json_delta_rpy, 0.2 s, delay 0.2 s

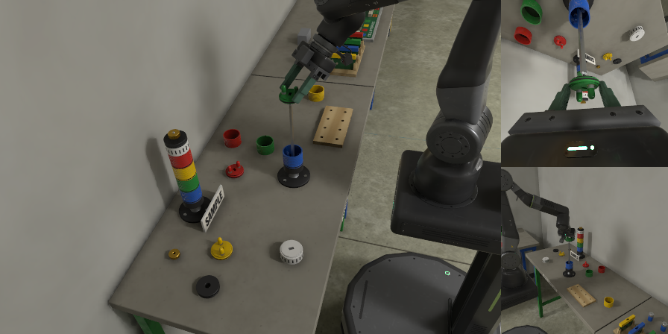R 465 -14 304, 49 49 -72, -71 71 0, 55. Base. Camera 200 856 911, 31 -66 -69, -94 -34 -10

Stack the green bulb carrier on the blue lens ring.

{"arm": {"position": {"x": -0.2, "y": 0.7, "z": -5.3}, "grip": 0.41}}
